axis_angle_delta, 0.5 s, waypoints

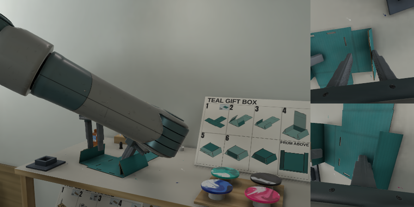R 589 18 16, -9 55 -83, 15 -82 -56, 0. L 556 162 62, 1 -5 -100, -19 98 -5, 51. Base. Camera -80 -884 421, 68 72 -15, 73 -69 -1

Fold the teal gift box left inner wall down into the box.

right position: 0.0 0.0 -1.6; rotation: -0.96 -0.04 -0.27 0.8
left position: -1.2 7.4 1.3; rotation: 0.87 -0.41 -0.28 0.3; gripper: 2.2
base: 0.0 0.0 0.0
